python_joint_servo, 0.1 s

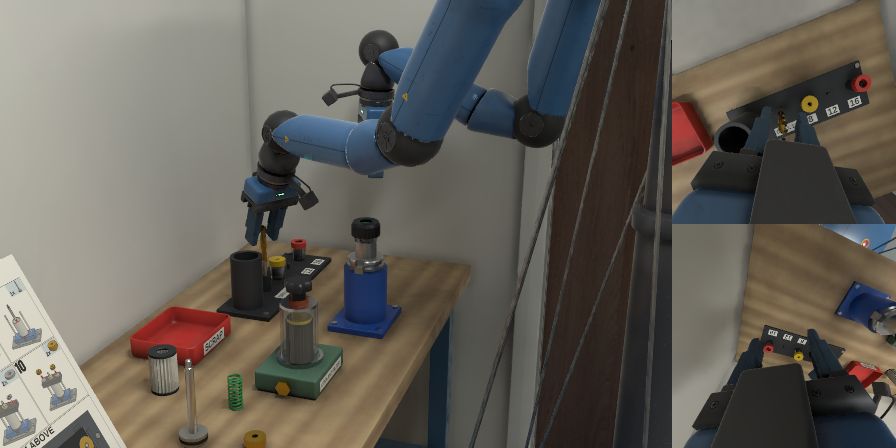R joints -3 6 110 0 -113 146, 468 -195 225, 5 0 -100, -61 80 -3, 65. L joints -23 23 64 0 -67 0, 606 -11 121, 33 -14 -93, -40 -92 0, 36. Torso joints 834. Camera -238 1269 645, 45 -84 -31, -88 -47 -1
right.servo_j([-0.051, 0.104, 1.923, 0.002, -1.972, 2.542])
right.gripper.move(0.065)
left.servo_j([-0.408, 0.406, 1.121, -0.004, -1.161, 0.001])
left.gripper.move(0.036)
torso.move(0.834)

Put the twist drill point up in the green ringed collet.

right.servo_j([-0.053, 0.104, 1.924, 0.000, -1.972, 2.544])
left.servo_j([-0.407, 0.408, 1.104, -0.003, -1.145, 0.000])
